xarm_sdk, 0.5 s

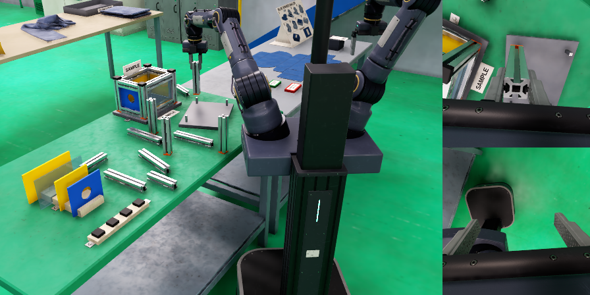R 333 -296 351, 0 0 -100, 0 -100 0, 110. L 618 406 204, 0 0 -100, -22 -98 0, 30. Base. Camera -1400 380 888, 87 -4 -49, -5 -100 0
right.set_servo_cartesian([333.0, -295.5, 351.0, -180.0, 0.1, 0.0])
right.set_gripper_position(850)
left.set_servo_cartesian([618.2, 405.7, 204.0, 179.8, -0.1, -12.8])
left.set_gripper_position(230)
base.move(0.0, 0.0, 0.0)

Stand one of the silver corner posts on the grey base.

left.set_servo_cartesian([616.8, 406.3, 180.2, 179.8, -0.1, -12.9])
left.set_gripper_position(154)
